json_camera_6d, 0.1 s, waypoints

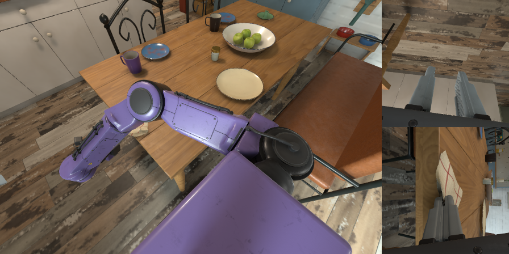R -280 22 645, 33 -51 80, 14 -81 -57, 2. L -526 153 401, -33 10 94, -79 51 -33, 32. Camera 1334, 0 -55 -84
{"right": {"position": [-0.280, 0.022, 0.645], "rotation": [-0.935, -0.298, 0.193, 0.140, -0.808, -0.573], "gripper": 0.002}, "left": {"position": [-0.526, 0.153, 0.401], "rotation": [0.513, 0.853, 0.094, -0.792, 0.513, -0.331], "gripper": 0.032}}

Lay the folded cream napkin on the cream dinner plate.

{"right": {"position": [-0.265, -0.030, 0.602], "rotation": [-0.945, -0.267, 0.188, 0.177, -0.903, -0.392], "gripper": 0.000}, "left": {"position": [-0.525, 0.153, 0.401], "rotation": [0.512, 0.854, 0.093, -0.791, 0.511, -0.336], "gripper": 0.032}}
